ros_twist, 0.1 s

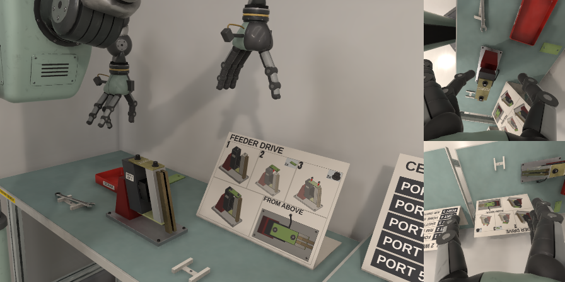R 406 -373 471, 0 0 -100, 0 100 0, 126, tips 0 -75 145, 23 74 147, 0 74 147, -23 74 147. L 345 84 305, 0 0 -100, 97 26 0, 80, tips 0 54 145, 23 -102 129, 0 -44 147, -23 -103 129. Base. Camera -307 -938 598, 70 66 -28, 70 -71 6

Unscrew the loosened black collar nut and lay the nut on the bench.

right_twist: {linear: {x: 0.000, y: 0.000, z: 0.000}, angular: {x: 0.00, y: 0.00, z: 0.00}}
right_gripper: {position: 0.126}
right_thumb: {thumb_x: 0.000, thumb_y: 0.000, thumb_z: 0.000}
right_index: {index_x: 0.000, index_y: 0.000, index_z: 0.000}
right_middle: {middle_x: 0.000, middle_y: 0.000, middle_z: 0.000}
right_ring: {ring_x: 0.000, ring_y: 0.000, ring_z: 0.000}
left_twist: {linear: {x: -0.004, y: -0.127, z: -0.041}, angular: {x: 0.02, y: 0.01, z: 0.30}}
left_gripper: {position: 0.062}
left_thumb: {thumb_x: 0.000, thumb_y: -0.025, thumb_z: 0.002}
left_index: {index_x: 0.000, index_y: 0.000, index_z: 0.000}
left_middle: {middle_x: 0.000, middle_y: 0.035, middle_z: 0.000}
left_ring: {ring_x: 0.000, ring_y: 0.000, ring_z: 0.000}
cmd_vel: {linear: {x: 0.000, y: 0.000}, angular: {z: 0.00}}
